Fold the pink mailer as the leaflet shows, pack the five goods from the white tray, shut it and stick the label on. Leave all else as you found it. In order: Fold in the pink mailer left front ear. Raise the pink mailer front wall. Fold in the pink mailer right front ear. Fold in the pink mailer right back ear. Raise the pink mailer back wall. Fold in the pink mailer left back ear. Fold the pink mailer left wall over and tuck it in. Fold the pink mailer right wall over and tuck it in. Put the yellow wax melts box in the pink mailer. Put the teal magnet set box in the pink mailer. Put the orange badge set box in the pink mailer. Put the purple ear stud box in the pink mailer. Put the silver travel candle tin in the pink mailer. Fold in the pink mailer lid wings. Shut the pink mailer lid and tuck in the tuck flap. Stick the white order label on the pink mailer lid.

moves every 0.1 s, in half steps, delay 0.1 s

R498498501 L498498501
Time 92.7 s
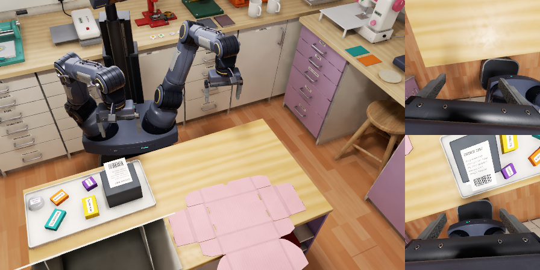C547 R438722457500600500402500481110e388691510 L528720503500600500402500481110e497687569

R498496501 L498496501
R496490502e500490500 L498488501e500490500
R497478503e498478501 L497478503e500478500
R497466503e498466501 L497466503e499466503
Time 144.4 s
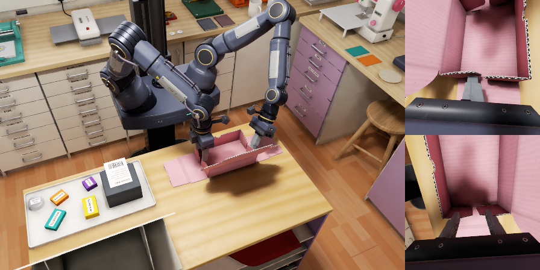C547 R509750459500600499540499408053e450645482 L557759471465581453464535587000e581658556

L481498452
L484494463502498499500
L478474505512490497500
L474452542524480494500
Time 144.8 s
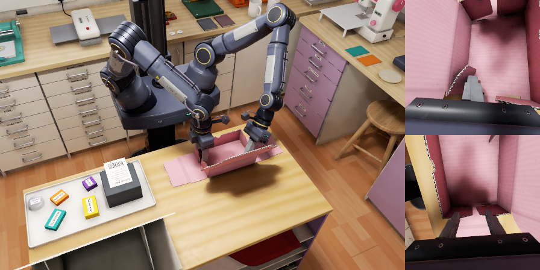C547 R509750459500600499540499408053e450644482 L552758463465581453464534587000e579658548

L483444547538468492500
L501450532550456489514
L521458524552446490507
L535462526549438492515
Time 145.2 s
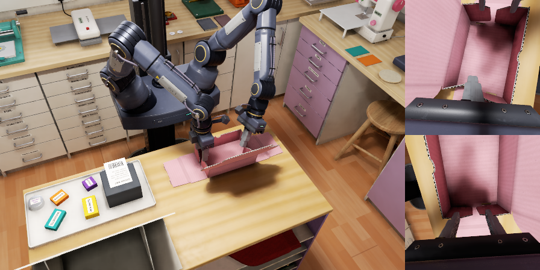C547 R509750459501600499540499408053e450645482 L549749470478592469447515583000e562642547

L552476534537432495500
L564490538524428496526
L577498541518424496500
L578500540514424498532
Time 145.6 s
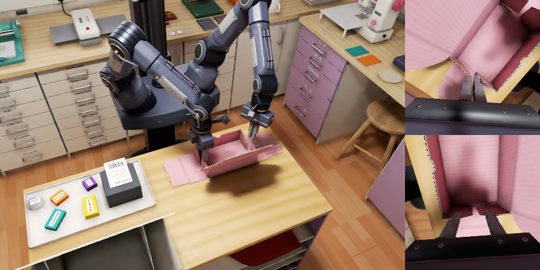C547 R509750459501600499540499408053e450644482 L559743477491599488414499551005e554638545

L578502540513424499500
L577504543512424497514
L585510544512424497500
L588522547510428498500
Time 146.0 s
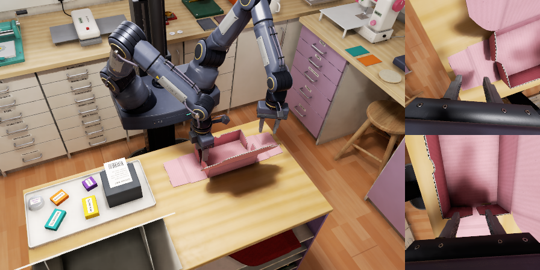C547 R509750459501600499540499408053e450644482 L575744485497600494400497498048e553638546

L586546541508450499500
L576566535504474498500
L546550521
L519520509
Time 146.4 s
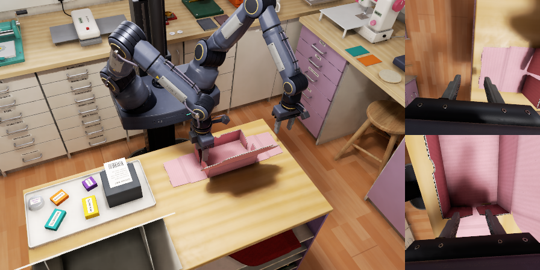C547 R509750459501600499540499408053e450644482 L593752494499600500408499462048e559642542

hold
L498498501
hold
hold
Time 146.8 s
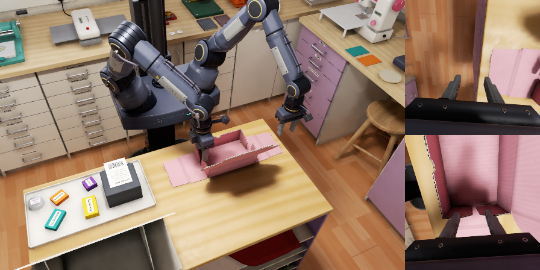C547 R509750459501600499540499408053e450644482 L595755495500600499408499461048e560644541

hold
L497498499
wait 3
L500528496502500499500
L501554493502502499500
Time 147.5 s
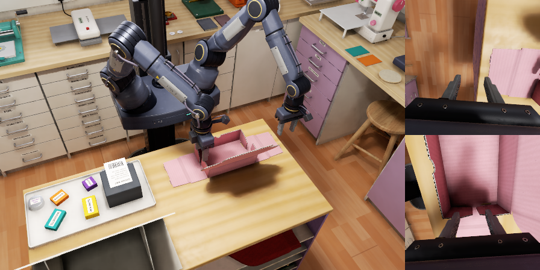C547 R509750459501600499540499408053e450644482 L595755495500600499408499461048e560643541

L502550495
L499528498
L497512499
L496508500
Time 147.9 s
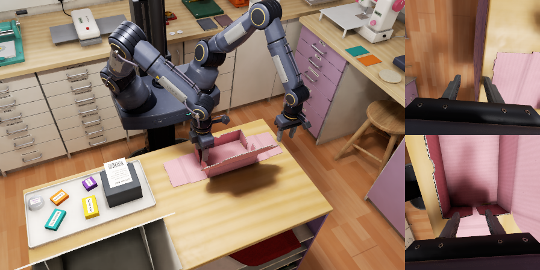C547 R509750459501600499540499408053e450644482 L596764494500600500407500462048e563648536

L493504499
L488502497
L480502494
L479502492
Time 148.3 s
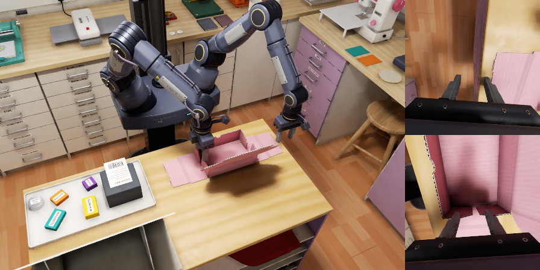C547 R509750459501600499540499408053e450644482 L595765493500600500407500462048e563648535

L482502493
hold
L487498495
L487496495
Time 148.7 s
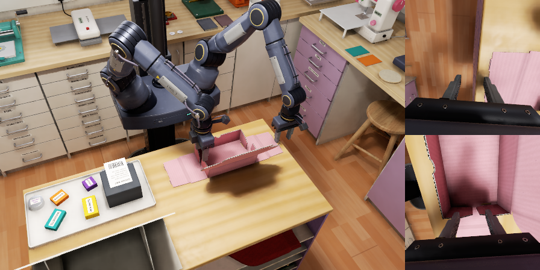C547 R509750459500600499540499408053e450644482 L594765493501600500408501462046e562648535

L484488494
L484480494
L484474494
L482470493
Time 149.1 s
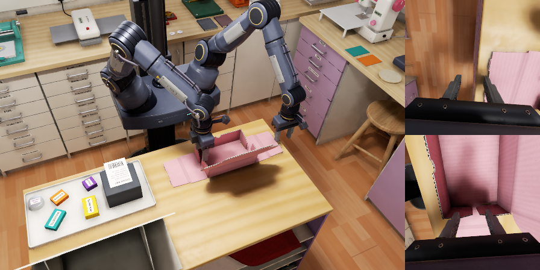C547 R509750459500600499540499408053e450644482 L593763493501600501408502462046e561647535

L479462492
L473458488
L468462488
L473472488
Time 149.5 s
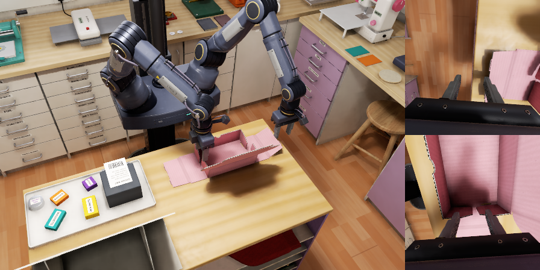C547 R509750459500600499540499408053e450644482 L591755492501600501408501462047e558643538

L500490500
L532510512
L543536518
L535550515
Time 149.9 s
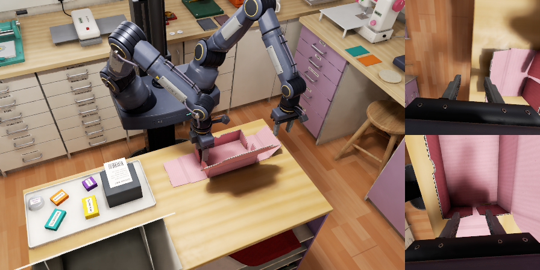C547 R509750459501600499540499408053e450645482 L591753492500600500407500462048e558643540

L519538509
hold
hold
hold
